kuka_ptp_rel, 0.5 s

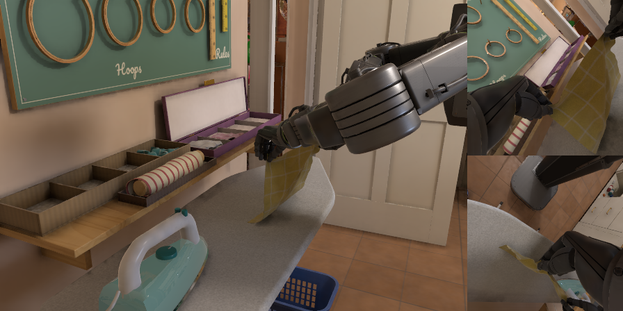R joints 76 34 -95 130 56 -69 -74, 399 -11 1064, 77 20 -61, -63 32 -70, 0, tips 12 35 105, 14 43 105, 4 43 107, -10 36 101, -23 39 91. L joints 60 71 -89 128 1 -28 68, 477 163 1065, 41 -21 -89, -71 54 -46, 0, tips 12 -35 105, 16 -44 106, 5 -41 106, -11 -38 102, -23 -40 92. Torso joints 870. Base. Camera 79 1016 1366, 48 -82 -30, -86 -50 0

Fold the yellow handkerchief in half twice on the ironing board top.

R: PTP_REL {A1 -0.78, A2 -0.21, A3 4.58, A4 0.97, A5 1.34, A6 0.36, A7 14.15}
L: PTP_REL {A1 24.43, A2 -5.69, A3 -18.87, A4 -7.71, A5 34.84, A6 8.28, A7 -26.81}
L: GRIP(0.4)
